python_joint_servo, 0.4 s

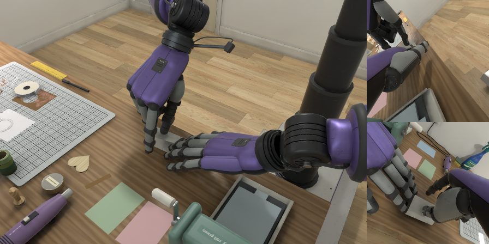R joints 12 49 -44 125 12 -76 61, 565 -340 806, -4 0 -100, 100 -7 -4, 9, tips 27 86 213, 38 163 223, 11 79 110, -18 75 98, -39 73 89. L joints 52 16 -86 82 74 -44 -37, 582 -110 725, 3 -4 -100, 7 100 -4, 52, tips 97 -182 130, 47 -251 170, 8 -269 178, -31 -254 170, -69 -212 153. Torso joints 606. Camera 1086 92 1438, -61 -43 -67, -58 82 1
right.servo_j([0.206, 0.854, -0.760, 2.190, 0.201, -1.322, 1.057])
right.gripper.move(0.009)
right.move_thumb(0.027, 0.086, 0.213)
right.move_index(0.038, 0.163, 0.223)
right.move_middle(0.011, 0.079, 0.110)
right.move_ring(-0.018, 0.075, 0.098)
right.move_little(-0.039, 0.073, 0.089)
left.servo_j([0.900, 0.278, -1.494, 1.438, 1.285, -0.766, -0.639])
left.gripper.move(0.052)
left.move_thumb(0.097, -0.182, 0.130)
left.move_index(0.047, -0.251, 0.170)
left.move_middle(0.008, -0.269, 0.178)
left.move_ring(-0.031, -0.254, 0.170)
left.move_little(-0.069, -0.212, 0.153)
torso.move(0.606)

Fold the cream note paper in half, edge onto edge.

right.gripper.move(0.013)
right.move_thumb(0.028, 0.086, 0.213)
right.move_index(0.039, 0.172, 0.221)
right.move_middle(0.011, 0.078, 0.110)
right.move_little(-0.038, 0.072, 0.089)
left.servo_j([0.906, 0.277, -1.495, 1.441, 1.278, -0.777, -0.627])
left.gripper.move(0.050)
left.move_middle(0.008, -0.265, 0.182)
left.move_ring(-0.031, -0.253, 0.170)
left.move_little(-0.070, -0.215, 0.149)
